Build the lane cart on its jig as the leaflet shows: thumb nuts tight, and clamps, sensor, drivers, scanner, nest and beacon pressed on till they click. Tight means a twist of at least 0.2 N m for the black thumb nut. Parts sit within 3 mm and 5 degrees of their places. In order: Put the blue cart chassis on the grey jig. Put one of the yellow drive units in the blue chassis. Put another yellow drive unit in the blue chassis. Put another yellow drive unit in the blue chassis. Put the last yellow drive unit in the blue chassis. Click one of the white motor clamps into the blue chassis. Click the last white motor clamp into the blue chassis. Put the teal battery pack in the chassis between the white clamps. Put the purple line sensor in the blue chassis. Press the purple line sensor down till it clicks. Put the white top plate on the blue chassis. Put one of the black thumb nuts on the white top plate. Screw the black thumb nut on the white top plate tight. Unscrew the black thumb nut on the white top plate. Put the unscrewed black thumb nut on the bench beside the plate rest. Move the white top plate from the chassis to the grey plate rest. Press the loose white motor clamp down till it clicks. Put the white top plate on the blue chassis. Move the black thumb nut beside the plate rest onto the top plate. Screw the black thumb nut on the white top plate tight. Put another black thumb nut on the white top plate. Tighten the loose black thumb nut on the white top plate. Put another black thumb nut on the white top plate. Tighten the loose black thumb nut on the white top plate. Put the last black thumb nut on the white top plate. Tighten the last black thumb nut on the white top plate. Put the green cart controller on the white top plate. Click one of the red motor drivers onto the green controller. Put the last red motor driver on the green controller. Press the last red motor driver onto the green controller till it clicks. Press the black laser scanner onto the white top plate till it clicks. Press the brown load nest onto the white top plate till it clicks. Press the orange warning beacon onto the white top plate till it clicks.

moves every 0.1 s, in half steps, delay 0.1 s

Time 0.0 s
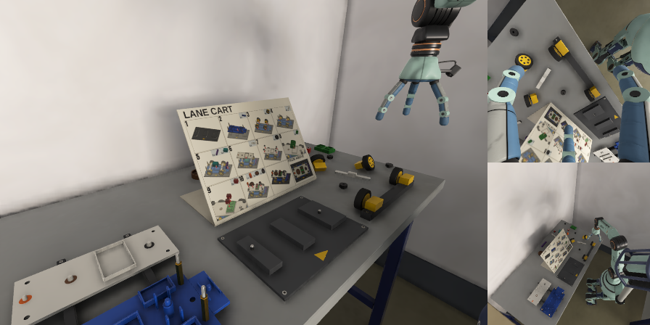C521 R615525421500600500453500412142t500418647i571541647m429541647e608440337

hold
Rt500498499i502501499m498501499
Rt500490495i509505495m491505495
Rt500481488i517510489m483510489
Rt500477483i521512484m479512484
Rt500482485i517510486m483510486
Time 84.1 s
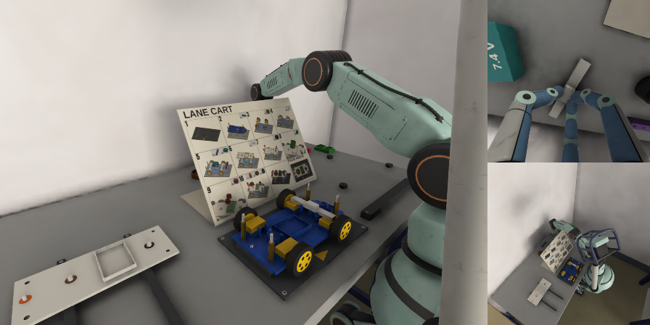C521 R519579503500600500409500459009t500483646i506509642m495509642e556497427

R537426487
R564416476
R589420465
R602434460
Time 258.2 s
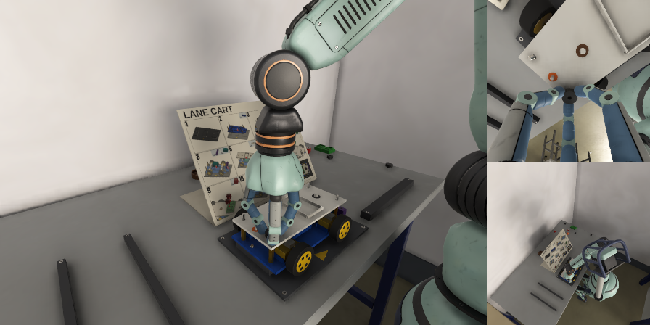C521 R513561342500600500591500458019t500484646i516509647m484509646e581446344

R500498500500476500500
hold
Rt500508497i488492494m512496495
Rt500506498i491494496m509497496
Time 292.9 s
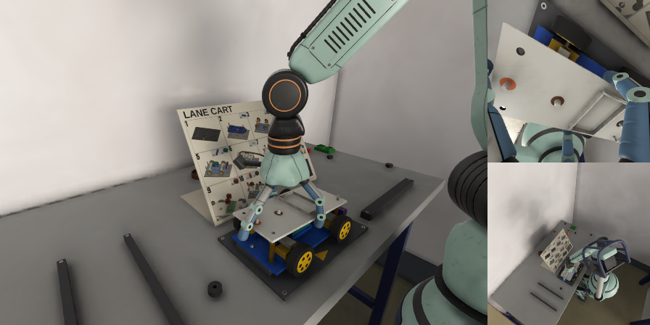C521 R521567361505600504575493565142t500390628i558533646m438533645e581446345

Rt500496495i500503500m494504499
Rt500495494i516510499m483512496
Rt500495494i537521483m475517487
Rt500497496i539521477m477515486
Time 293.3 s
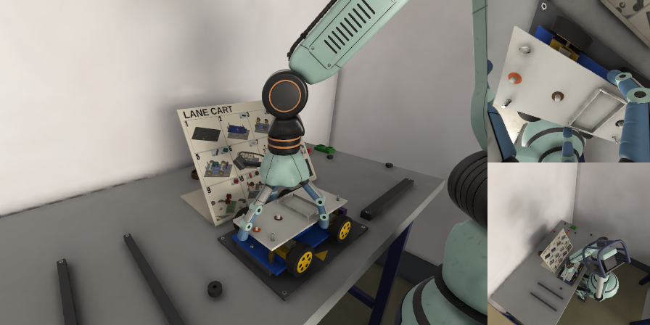C521 R521567361505600504575493565142t500390627i567541646m425541643e581446345

Rt500499498i521510485m487509490
Rt500500499i505502496
Rt500500502i494496505m507497506
Rt500510510i484490514m515492512
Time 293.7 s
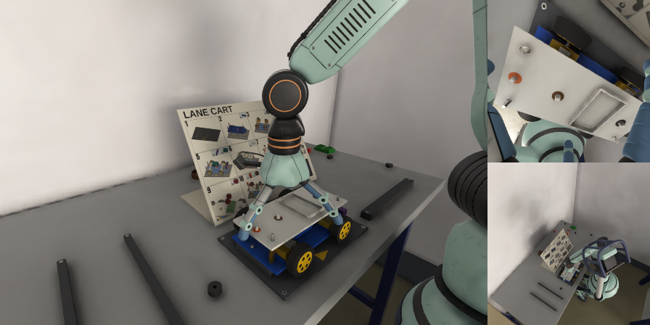C521 R521567361505600504575493565142t500392628i594555630m408553631e581446345

Ri479487515m522488514
Ri481489512m518490510
Rt500504503i488493506m512493505
Rt500504503i491495503m509495502
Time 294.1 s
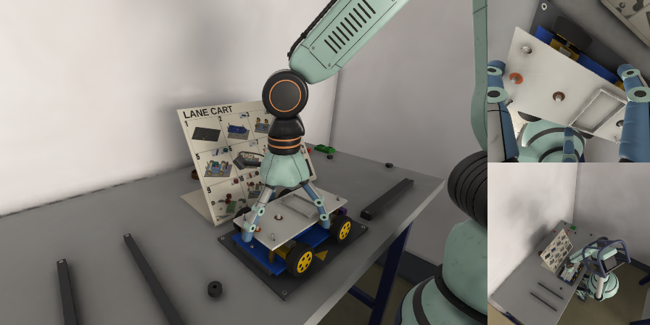C521 R521567361505600504575493565142t500400637i573542645m429541646e581446345

Ri493496501m508495501
Rt500504502i493496500m508495500
Ri493496500m508495500
Ri492496500m510495500
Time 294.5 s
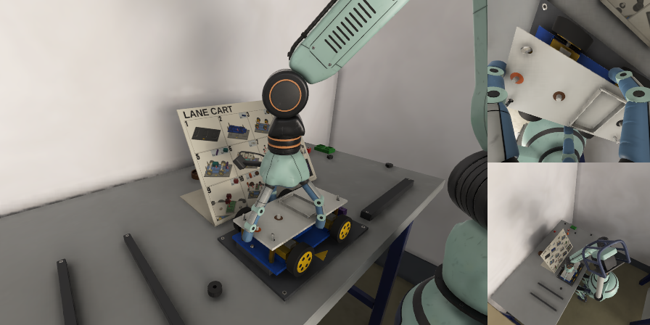C521 R521567361505600504576494565142t500401637i564537647m437536646e581446345

Ri494497500m512494500
Ri493496500m515493501
Ri490495500m519492501
Ri487495500m522491501
Ri483494501m525491502
hold
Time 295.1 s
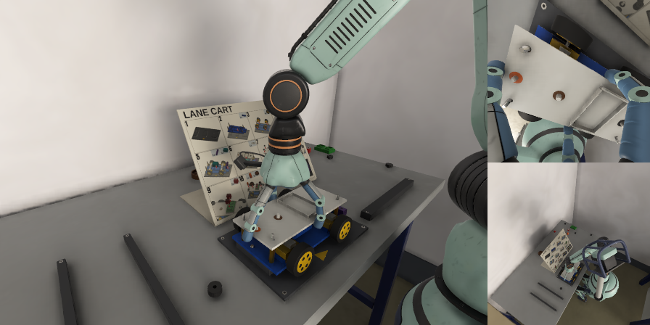C521 R521567361505600504576494565142t500400636i560533645m440533645e581446345

Ri495500502m504499502
Ri492500503m507499502
Ri488499504m510498503
R502496500i484497503m515496502
R502492500i482495502m520494502
R502490500i481495500m521494501
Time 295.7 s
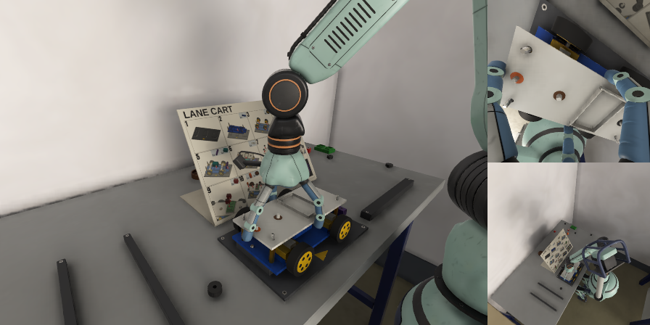C521 R521566361505600504576494565142t500401637i560534647m439534647e581446345

R500488500
R500488500
R500488502
R500488502
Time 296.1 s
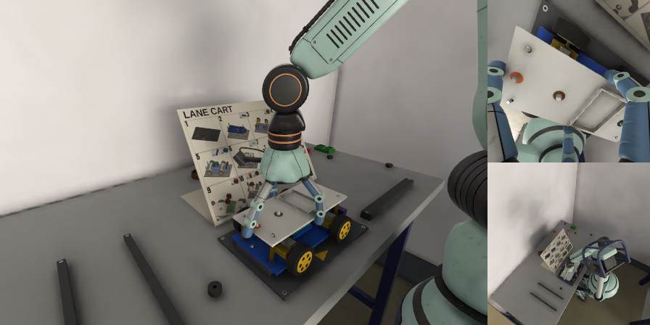C521 R521564361505600504576494565142t500401637i559534646m439534646e583446345

R502488500
R502486500
R500488500
R500492500
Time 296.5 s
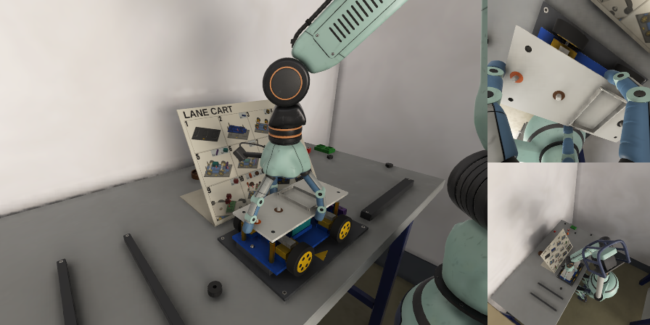C521 R521562361505600504576493565142t500401637i559534646m439534646e584445344

hold
hold
R506476509
R517456526
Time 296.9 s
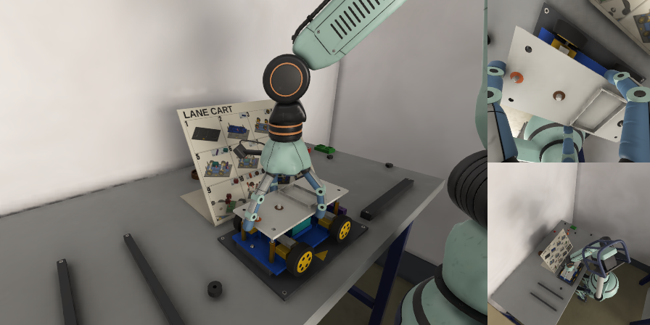C521 R521561361505600504575494565142t500401637i559534646m439534646e585445344

R539456557
R560468586
R572482600
R577494605
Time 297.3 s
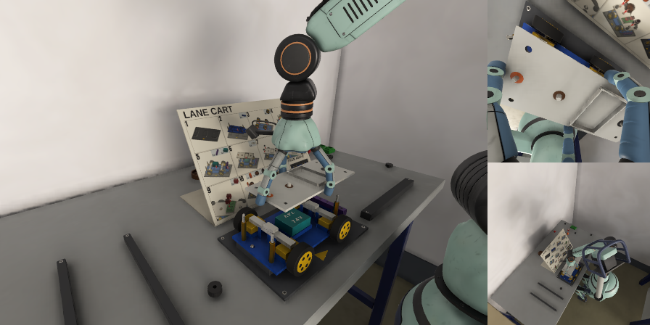C521 R529552373505600503575494565142t500401637i559534646m439534646e593444340

R576500607
R578500610
R578500610
R578500608502500498500
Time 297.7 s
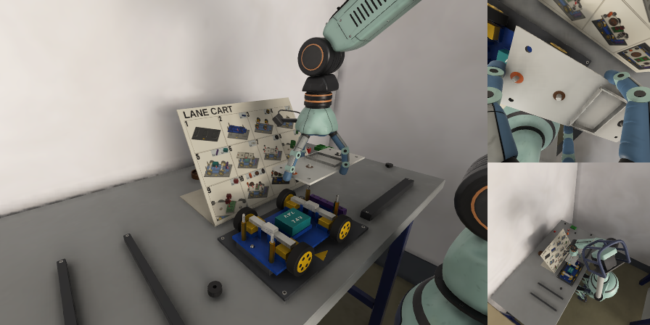C521 R546552396504600503576495565142t500401637i559534646m439534646e591444338

R578500608
R576500607
R573502605
R566502599
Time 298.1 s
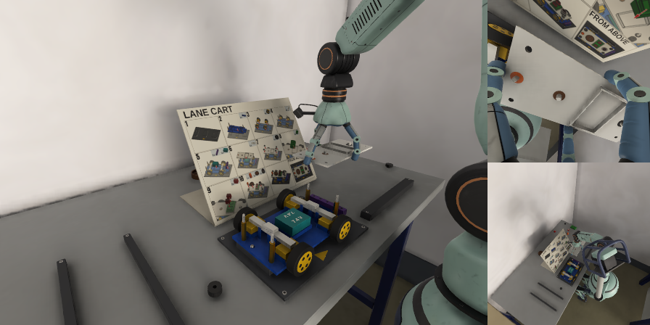C521 R563551420504600503576495565142t500401637i559534646m439534646e585446347

R543500578
R514500550
R478500510
R448500475
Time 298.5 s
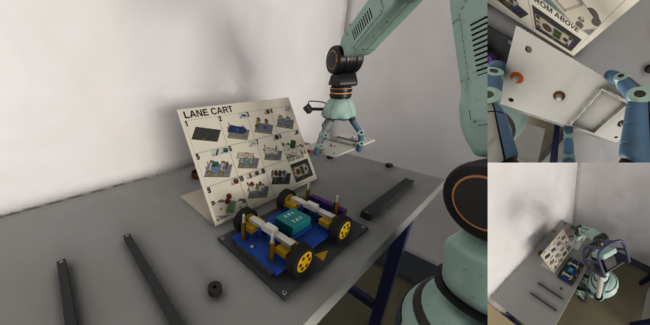C521 R572552436504600503575495565142t500401637i559534646m439534646e583449358

R422500443
R405498424
R399498414
R399500414
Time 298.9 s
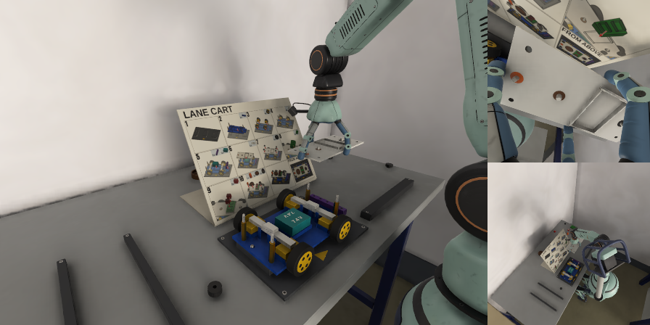C521 R556552426505600504575493565142t500401637i559534646m439534646e582447353

R399500414
R399500412
R401500413498500502500
R399500414
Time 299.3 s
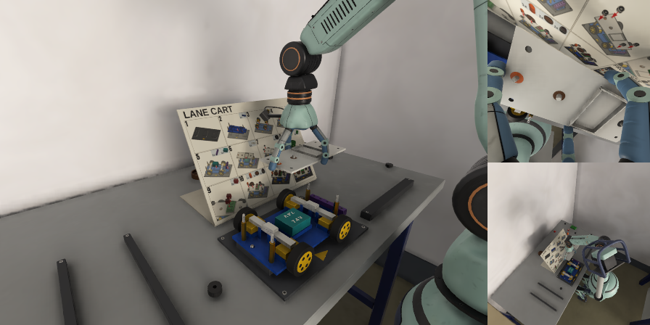C521 R535552407506600505575493565142t500401637i559534646m439534646e582446348

R397500414
R399500412
R401500415
R399500414
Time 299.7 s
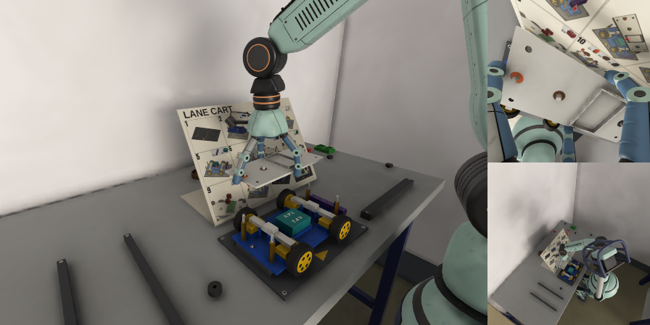C521 R513552388506600505575493565142t500401637i559534646m439534646e576448349

R397502414
R399506414
R401510415
R397514414
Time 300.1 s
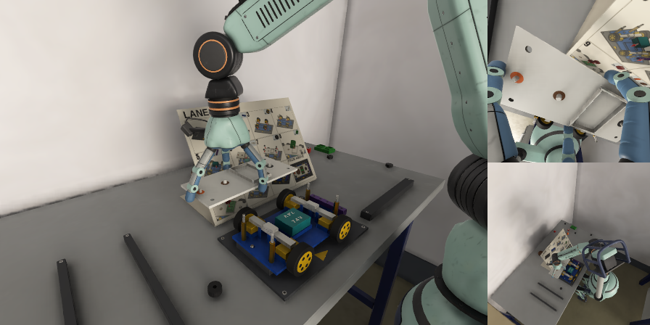C521 R491552370505600504575493565142t500401637i559534646m439534646e564452349

R398520418498500502500
R396528420
R399536422
R401540423
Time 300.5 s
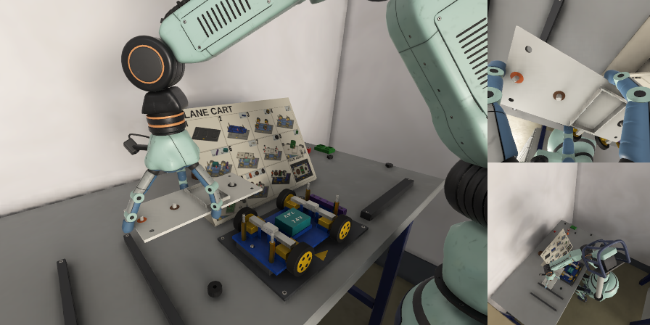C521 R469556351505600504576494565142t500401637i559534646m439534646e545461346

R399546424
R404550430
R411552435
R425548446
